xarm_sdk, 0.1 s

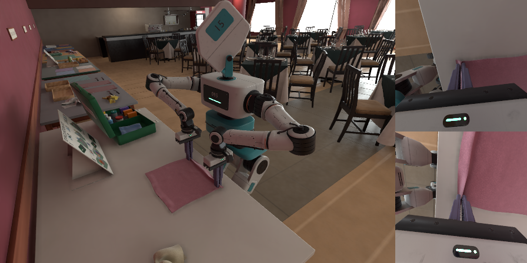R 319 -10 816, 0 0 -100, 100 -2 0, 6. L 330 247 816, 0 -1 -100, 100 -1 0, 5. Base. Camera 820 818 1500, -49 -73 -48, -82 58 -3
right.set_servo_cartesian([319.2, -9.5, 815.8, 179.8, -0.1, 88.8])
right.set_gripper_position(37)
left.set_servo_cartesian([329.8, 247.0, 815.9, -180.0, 0.3, 89.4])
left.set_gripper_position(30)
base.move(0.0, 0.0, 0.0)

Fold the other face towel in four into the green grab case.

right.set_servo_cartesian([328.4, -10.7, 823.3, 179.9, 0.1, 88.8])
right.set_gripper_position(43)
left.set_servo_cartesian([338.6, 246.9, 824.4, -179.9, 0.3, 89.4])
left.set_gripper_position(0)
